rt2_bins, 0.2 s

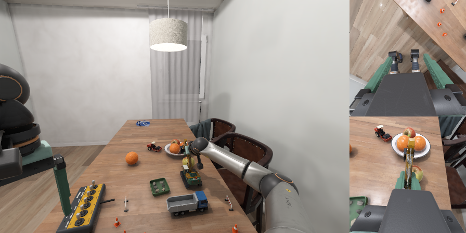R 510 -693 879, 63 -51 -58, -63 -78 0, 13. L 405 -71 1037, 0 0 -100, 0 -100 0, 80. Camera 99 -72 1273, 61 -75 -24, -78 -63 0

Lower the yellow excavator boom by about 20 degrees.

0 130 127 127 131 131 128 255 128 128 128 128 128 128 0
